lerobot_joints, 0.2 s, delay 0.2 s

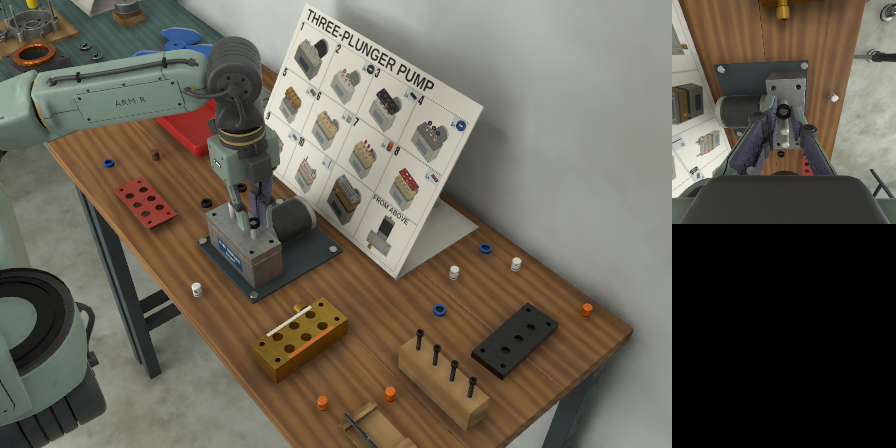R joints -91 101 76 117 -106 -97 60, 582 211 120, 0 0 -100, -100 -3 0, 17. Torso joints 617. Base. Camera 258 -492 826, 41 60 -69, 82 -57 -1
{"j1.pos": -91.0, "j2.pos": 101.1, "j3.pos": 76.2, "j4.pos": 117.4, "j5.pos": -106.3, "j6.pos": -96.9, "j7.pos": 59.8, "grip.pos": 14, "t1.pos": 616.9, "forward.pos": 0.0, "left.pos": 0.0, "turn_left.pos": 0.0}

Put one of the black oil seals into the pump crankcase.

{"j1.pos": -90.8, "j2.pos": 99.9, "j3.pos": 76.1, "j4.pos": 117.6, "j5.pos": -105.3, "j6.pos": -97.6, "j7.pos": 66.1, "grip.pos": 7, "t1.pos": 616.9, "forward.pos": -0.1, "left.pos": 0.2, "turn_left.pos": 0.0}
